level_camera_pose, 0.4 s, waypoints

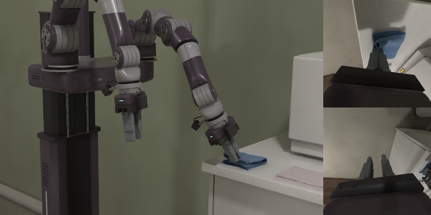R -75 389 1454, 10 99 -9, 46 3 89, 26. L 236 492 1595, 46 88 9, 67 -41 62, 6. Camera 1434, 0 21 98, 100 -1 0
R481597614510599491546503589026 L559623649546588509567459562006

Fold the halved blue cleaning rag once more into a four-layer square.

R481597614510599491546503588026 L560618650543590506568463563000
